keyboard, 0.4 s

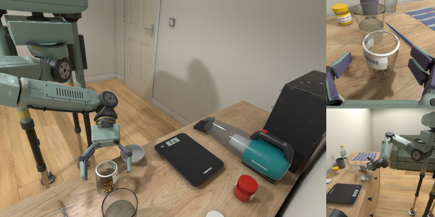R -114 429 338, 24 45 -86, -96 0 -27, 110. Camera 482, 5 50 86, 99 -11 0

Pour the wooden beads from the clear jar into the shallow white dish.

> d3 f8 s11 k1
